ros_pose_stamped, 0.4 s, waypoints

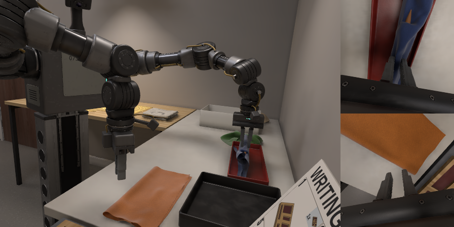R 516 -145 871, 0 0 -100, 89 -45 0, 22. L 662 349 867, 2 0 -100, -93 -37 -2, 14. Base. Camera 963 -494 1161, -62 76 -22, 77 64 5
right_pose: {position: {x: 0.5160, y: -0.1449, z: 0.8707}, orientation: {x: 0.853, y: 0.522, z: -0.001, w: 0.001}}
right_gripper: {position: 0.0219}
left_pose: {position: {x: 0.6617, y: 0.3486, z: 0.8673}, orientation: {x: -0.827, y: 0.562, z: -0.006, w: 0.007}}
left_gripper: {position: 0.0142}
base: {forward: 0.0000, left: 0.0000, turn_left: 0.000}

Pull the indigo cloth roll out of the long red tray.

right_pose: {position: {x: 0.5160, y: -0.1451, z: 0.8705}, orientation: {x: 0.853, y: 0.522, z: -0.001, w: 0.001}}
left_pose: {position: {x: 0.6616, y: 0.3477, z: 0.8710}, orientation: {x: -0.827, y: 0.562, z: -0.005, w: 0.006}}
left_gripper: {position: 0.0075}
